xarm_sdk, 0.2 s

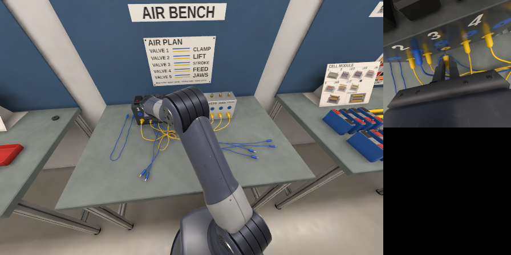R 657 276 82, 49 0 -87, -1 -100 -1, 12. Base. Camera 22 146 657, 69 -8 -72, -11 -99 0
arm.set_servo_cartesian([656.9, 275.9, 82.4, -179.6, -29.3, -0.5])
arm.set_gripper_position(93)
base.move(0.0, 0.0, 0.0)

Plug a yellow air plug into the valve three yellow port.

arm.set_servo_cartesian([659.6, 275.1, 64.1, -179.8, -29.8, -0.4])
arm.set_gripper_position(2)
